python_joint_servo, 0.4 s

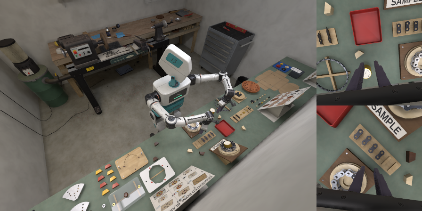R joints 97 3 -91 73 97 -92 35, 476 40 956, -1 0 -100, 58 -82 0, 30. L joints 101 63 -85 107 99 -102 46, 423 314 1007, 0 0 -100, 1 -100 0, 32. Torso joints 344. Base. Camera 757 -598 2095, -52 32 -79, 54 84 -1
right.servo_j([1.688, 0.047, -1.587, 1.276, 1.691, -1.599, 0.613])
right.gripper.move(0.030)
left.servo_j([1.761, 1.105, -1.492, 1.874, 1.736, -1.782, 0.799])
left.gripper.move(0.032)
torso.move(0.344)
base.move(0.000, 0.000, 0.000)

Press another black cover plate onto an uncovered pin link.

right.servo_j([1.694, 0.012, -1.609, 1.143, 1.697, -1.590, 0.786])
